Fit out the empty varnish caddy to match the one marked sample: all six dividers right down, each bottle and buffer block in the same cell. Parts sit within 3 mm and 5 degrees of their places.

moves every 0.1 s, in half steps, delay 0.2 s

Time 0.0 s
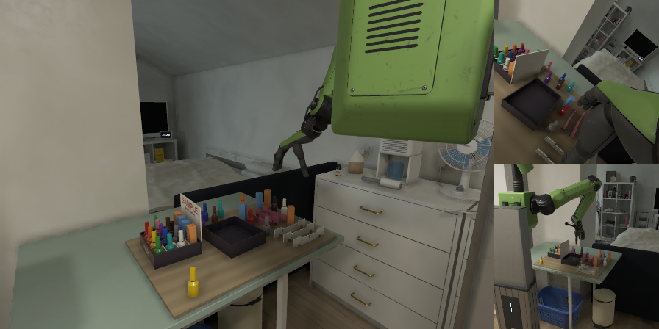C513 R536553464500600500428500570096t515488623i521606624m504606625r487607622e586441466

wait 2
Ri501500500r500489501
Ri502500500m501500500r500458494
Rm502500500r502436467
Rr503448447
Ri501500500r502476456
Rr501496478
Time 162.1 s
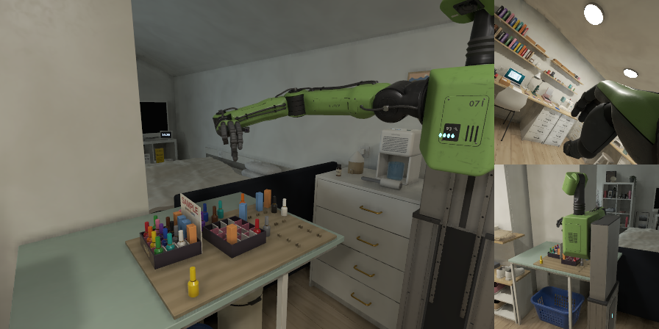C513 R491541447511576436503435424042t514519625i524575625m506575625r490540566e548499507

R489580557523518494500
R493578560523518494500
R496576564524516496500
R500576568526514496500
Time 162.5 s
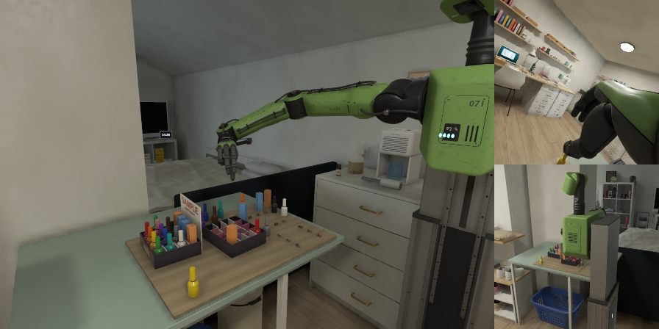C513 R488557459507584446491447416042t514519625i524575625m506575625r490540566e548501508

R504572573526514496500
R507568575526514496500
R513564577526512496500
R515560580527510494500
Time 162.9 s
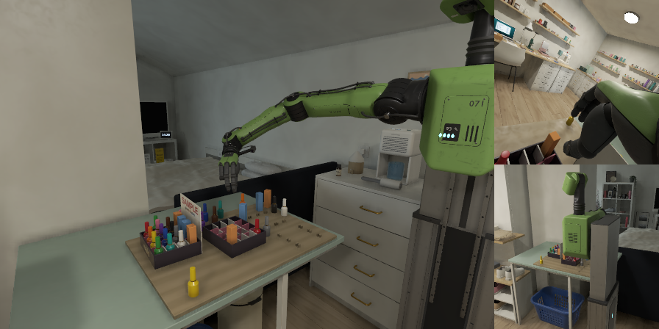C513 R489574476504592462480464409042t514519625i524575625m506575625r490540566e549502508

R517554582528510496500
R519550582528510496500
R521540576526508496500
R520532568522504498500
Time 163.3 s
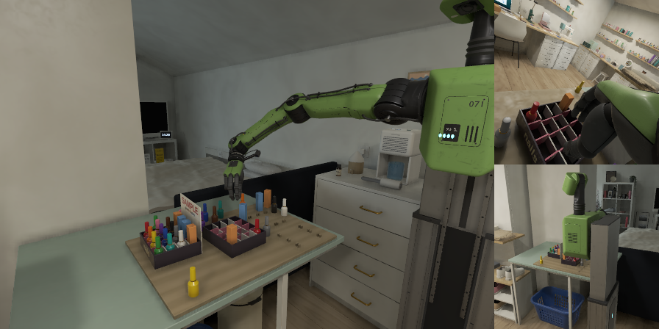C513 R493586495505598481471483406042t514519625i524575625m506575625r490540566e550503509

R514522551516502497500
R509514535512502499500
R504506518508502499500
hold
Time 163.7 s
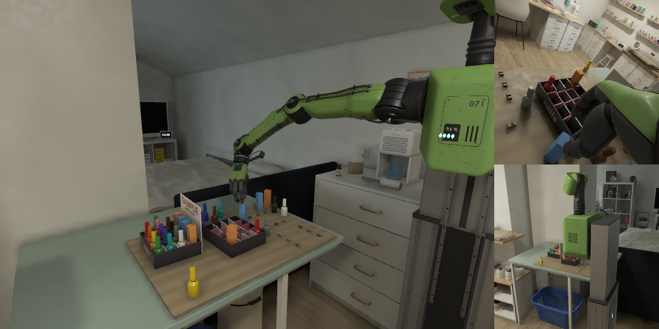C513 R497592507506600494469496405042t514519625i524575625m506575625r490540566e551504510

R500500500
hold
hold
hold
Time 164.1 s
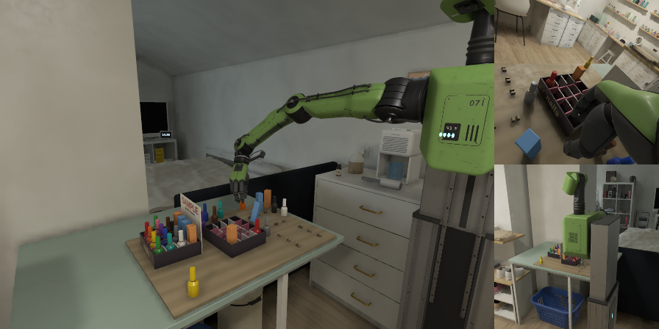C513 R497592508507600495468498405042t514519625i524575625m506575625r490540566e551504509

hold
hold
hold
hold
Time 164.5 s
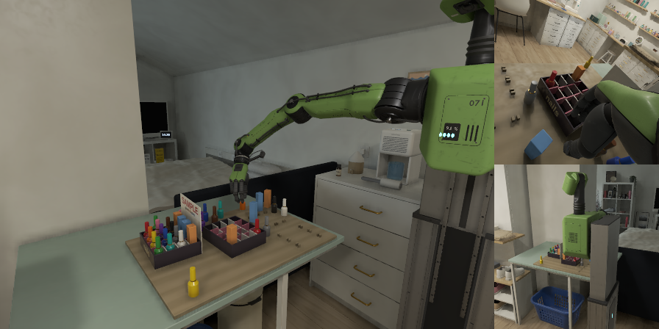C513 R497592508507600495468498405042t514519625i524575625m506575625r490540566e551504509

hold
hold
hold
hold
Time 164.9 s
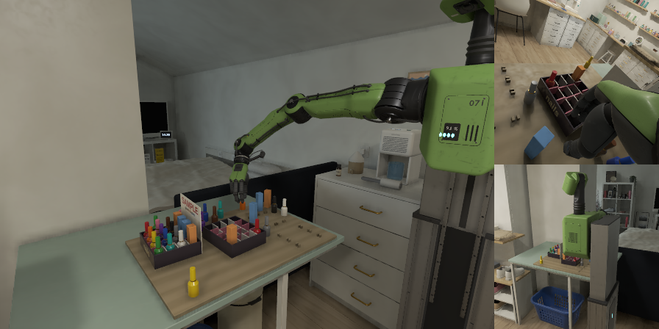C513 R497592508507600495468498405042t514519625i524575625m506575625r490540566e551504509

hold
hold
R500492500e500494500
R500476500e500478500
R500460498e500464500
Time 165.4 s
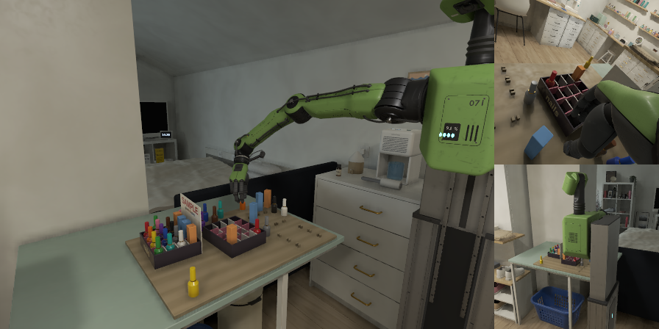C513 R497591508507600495468498405042t514519625i524575625m506575625r490540566e551503509

R502450498e500456500
R502446498e498456500
R502450498e500456500
R502454498e500458500
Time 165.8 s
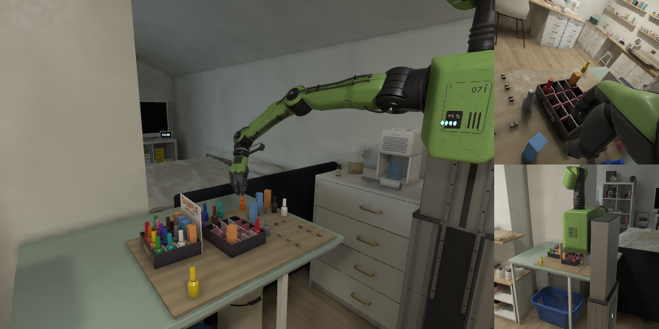C513 R497580508507600495469497405042t514519625i524575625m506575625r490540566e550494509

R502458498e500458500
R502468498e502460502
R502484498e502478502
hold
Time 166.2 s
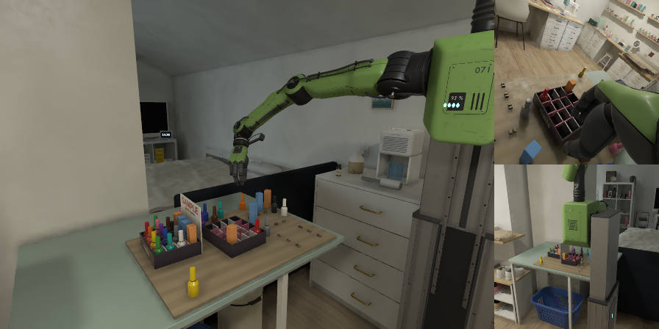C513 R497572508507600495468498405042t514519625i524575625m506575625r490540566e551484509

hold
hold
R500498500
hold
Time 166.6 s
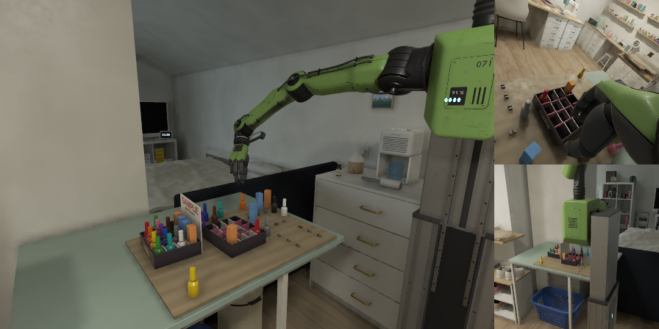C513 R497572508507600495468498405042t514519625i524575625m506575625r490540566e551484509

R504510500500502502500
R510528501502506504500
R520546506502512504500
R531558511502516504500
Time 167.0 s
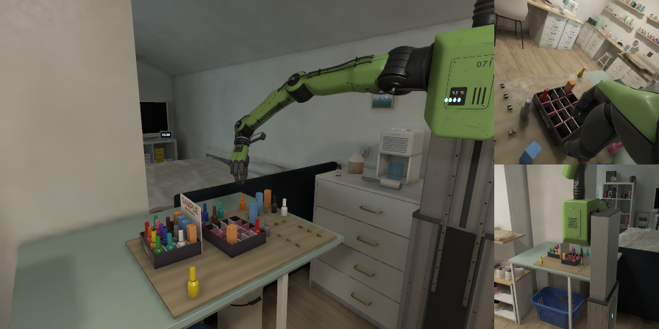C513 R498575508505600496466498406042t514519625i524575625m506575625r490540566e552485510

R535560511504516504500
R534556507506514505500
R524544504504512504500
R516530501504508504500
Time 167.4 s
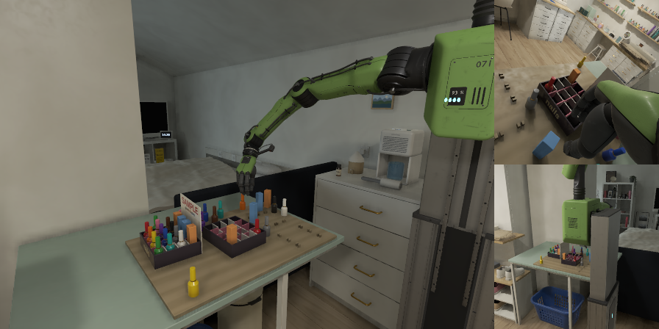C513 R506589510502600498455499411042t514519625i524575625m506575625r490540566e559490515

R508514501502504502500
R502504500
hold
hold
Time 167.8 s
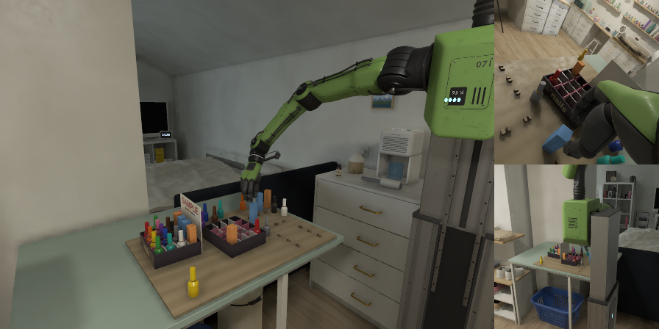C513 R507592511500600499452499412042t514519625i524575625m506575625r490540566e561492516

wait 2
R506506501500506498500t501500500i500499500
R508514501500512498500
R506520501502514502500
R504522500504512504500
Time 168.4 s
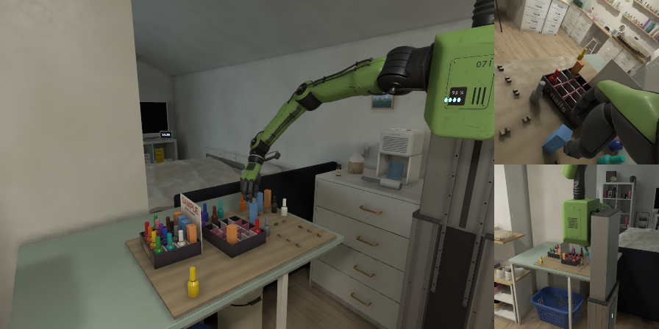C513 R507593511501600499449499414042t515519625i524575625m506575625r490540566e562492516

R502518500505508507500
R500514500505502507500t500506500i500496500m500496500
R500512500506500505500i500495500m500495500
R500508498504500504500t500506500i500495500m500495500
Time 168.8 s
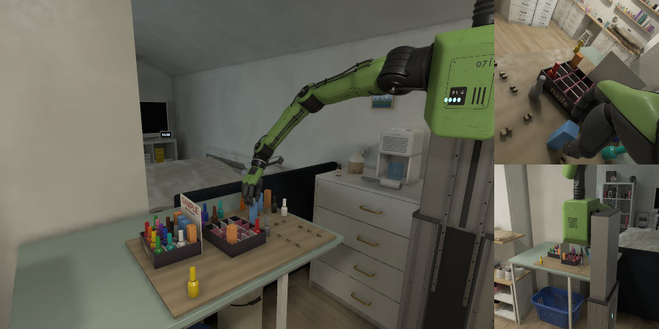C513 R508597511497600502443500418040t515519625i524574625m506574625r490540566e565494518

R500504498t500506500i500495500m500495500
Rt500505500i500495500m500495500
Rt500505500i500495500m500495500
Rt500505500i500495500m500495500
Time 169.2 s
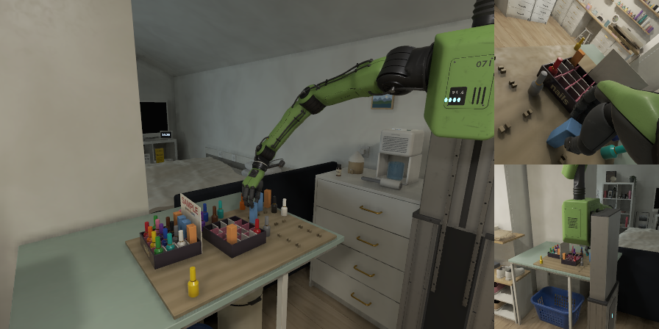C513 R508599511495600504443500418027t515526625i524568625m506568625r490540566e565495518

Rt500501500i500499500m500497500
Rt500506498i499498499m500498499
Rt500510497i499496499m500497498r500500498
Rt501514496i499494499m500495498r500500497
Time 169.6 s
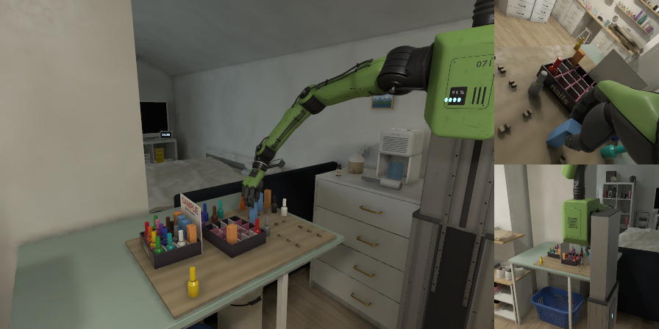C513 R508599511495600504443500418022t515528625i524565625m506565626r490540566e565495518

R502498500500500498500t501512497
R500488500501498494500t501512497i499493498m499494498r500500497
R494478499501496490500r500500497
R475466492503496492500
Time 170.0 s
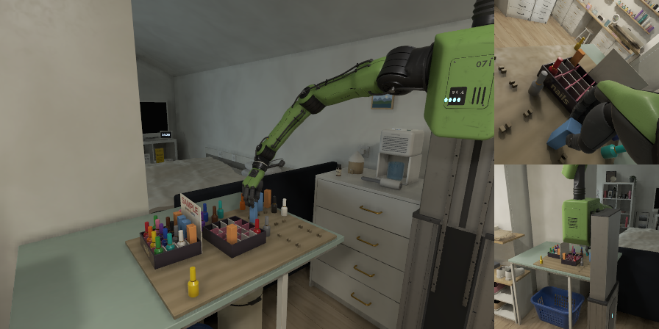C513 R508597511498600504444502417021t515529625i524565626m506565625r490540562e564494517

R451458484504496496500r500500497
R432454472504496502500
R421454461503498508500r500501497
R418460451503504514500
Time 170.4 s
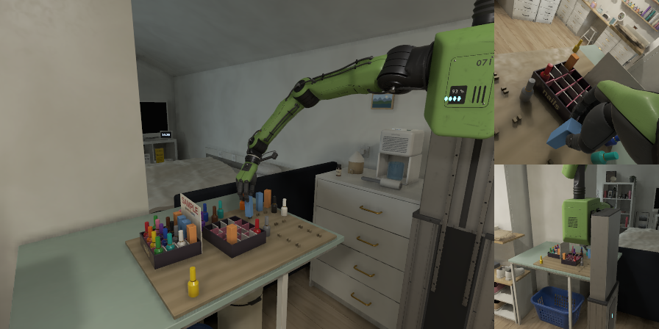C513 R498589508500600506447505416021t515529625i524564626m506565625r490540559e556488513

R425468443502510518500
R435480444502518520500r500501499
R442488451504524524500
R453492460504528524500
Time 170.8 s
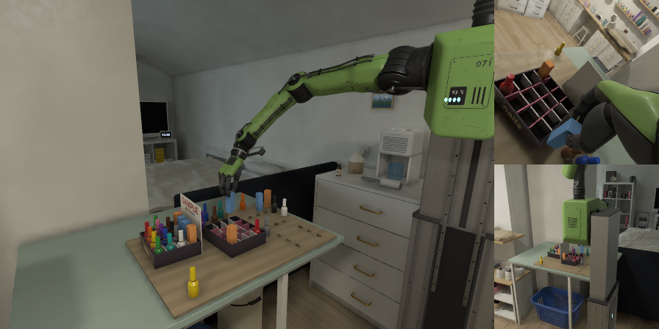C513 R481582496488599509440500420021t515529625i524564626m506565625r490541557e551484510

R463494467502530522500r500501499
R473496469500530522500
R480496474498532520500
R488498479498532518500
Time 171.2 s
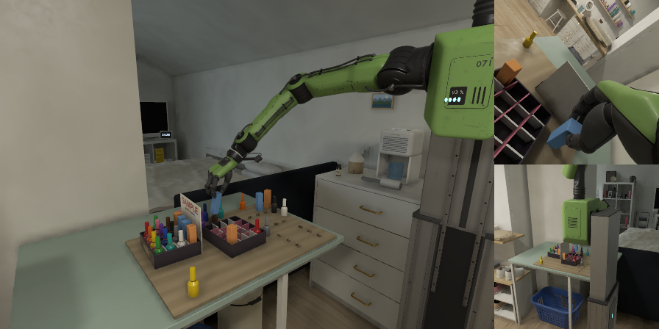C513 R472580489474595515425490435021t515529625i524564626m506565625r490543556e553487511

R494498481499532516500
R500498482497534514500
R503498484495536512500
R507500487493534509500
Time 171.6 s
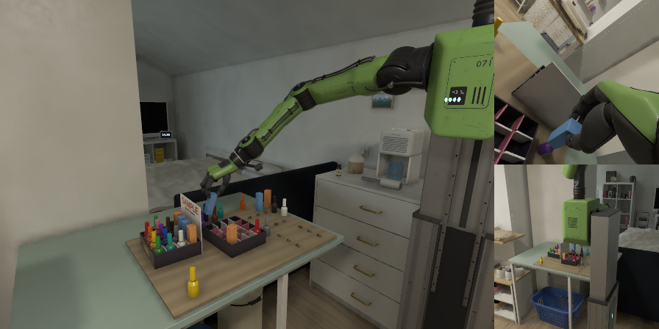C513 R470580485468592521412479456021t515529625i524564626m506565625r490543556e557494513

R509500487493534507500
R509498487493536507500
R509498485493536505500
R509498485492534503500
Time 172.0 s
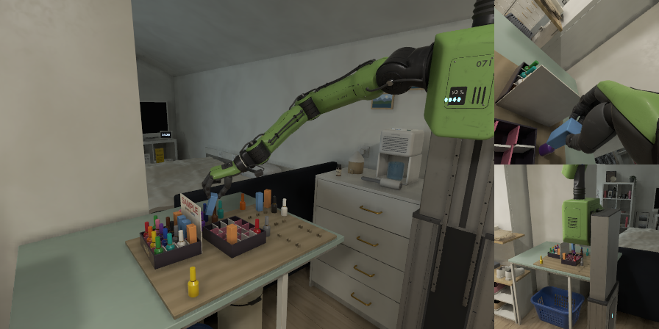C513 R472580482468592525406472483021t515529625i524564626m506565625r490543556e562504513

R509498485490534503500
R509498485490536501500
R510496483490536501500
R508496483488534499500
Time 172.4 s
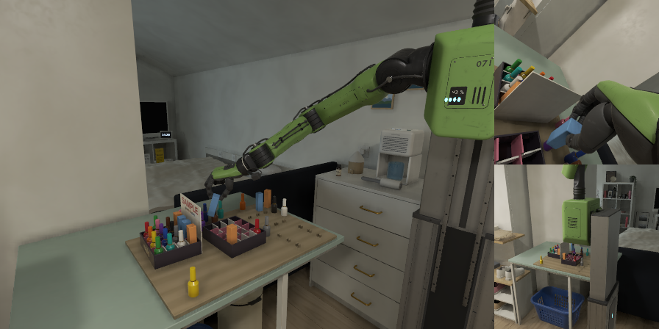C513 R475580479473593526405470511021t515529625i524564626m506565625r490543556e565517508

R506498480488534499500
R504498478488534497500
R500498478486534497500
R498498478486532497500
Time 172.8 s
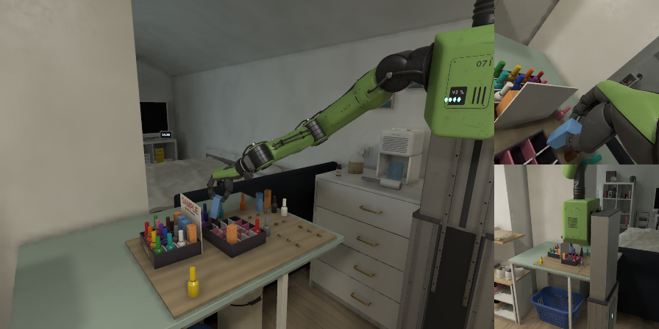C513 R476579474481595523412473538021t515529625i524564626m506565625r490543556e565528500

R496498480486532495500
R492500481487534493500
R489504485487534493500
R493512491489532491500
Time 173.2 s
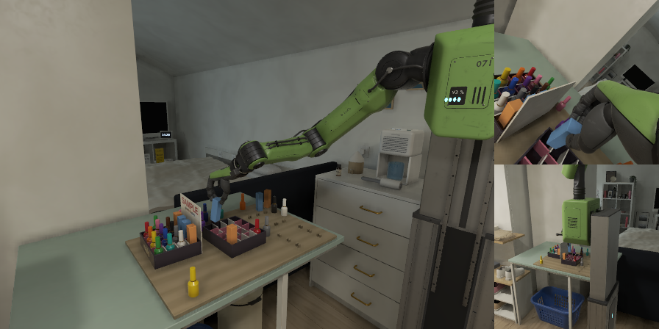C513 R475579469490598516424482562021t515529625i524564626m506565625r490543556e561535489

R496518498491532489500
R498518500493528489500
R500516502495524490500
R500512502497516492500
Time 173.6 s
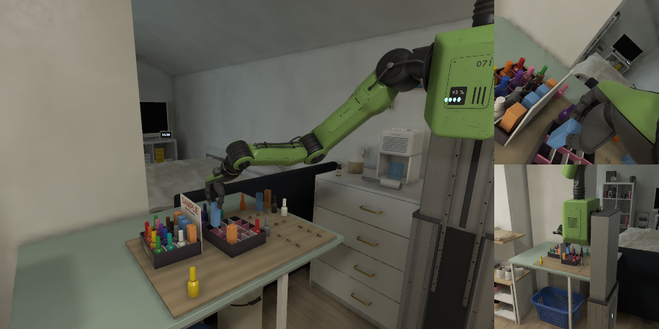C513 R474583467501599510440493579021t515529625i524564626m506565625r490543556e555537478

R500506500498510496500
R500502500
R502500500500502500500
hold
